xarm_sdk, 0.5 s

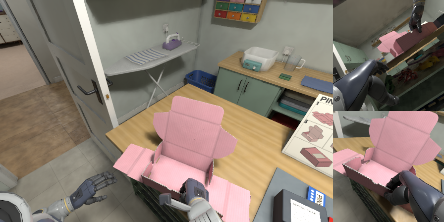R 345 23 903, 7 31 -95, 99 -11 3, 0, tips 15 40 124, 21 53 125, 4 52 125, -13 51 121, -28 49 109. L 341 334 798, 61 -49 -63, -50 37 -78, 83, tips 15 2 124, 21 -96 126, 4 -96 125, -13 -96 122, -28 -97 106. Base. Head 14 40. Camera 114 21 1489, 74 18 -65, 24 -97 0
right.set_servo_cartesian([345.3, 22.5, 903.2, 178.0, -18.5, 84.1])
right.set_gripper_position(0)
right.move_thumb(15.0, 40.5, 124.0)
right.move_index(21.3, 52.6, 124.5)
right.move_middle(3.9, 52.0, 125.3)
right.move_ring(-13.2, 51.0, 121.2)
right.move_little(-27.7, 49.4, 108.8)
left.set_servo_cartesian([341.5, 333.9, 797.6, -128.8, -1.1, -128.1])
left.set_gripper_position(737)
left.move_thumb(14.8, 2.2, 124.3)
left.move_index(20.8, -96.0, 125.7)
left.move_middle(4.1, -96.0, 125.3)
left.move_ring(-12.7, -96.5, 121.9)
left.move_little(-27.7, -97.2, 106.1)
base.move(0.0, 0.0, 0.0)
head.move(14.0, 40.2)

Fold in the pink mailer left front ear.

right.set_servo_cartesian([344.4, 23.1, 897.1, 178.4, -18.3, 83.6])
right.move_thumb(17.8, 74.2, 106.0)
right.move_index(19.5, 35.8, 116.0)
right.move_middle(4.7, 42.9, 121.0)
right.move_ring(-11.6, 46.5, 119.9)
right.move_little(-26.6, 47.8, 108.1)
left.set_servo_cartesian([386.8, 335.4, 773.1, -126.0, 0.1, -130.5])
left.set_gripper_position(739)
left.move_thumb(14.8, 2.0, 124.3)
left.move_index(20.9, -96.2, 125.6)
left.move_middle(4.1, -96.2, 125.3)
left.move_ring(-12.6, -96.7, 121.8)
left.move_little(-27.8, -97.4, 106.0)
base.move(0.1, -0.1, 0.0)
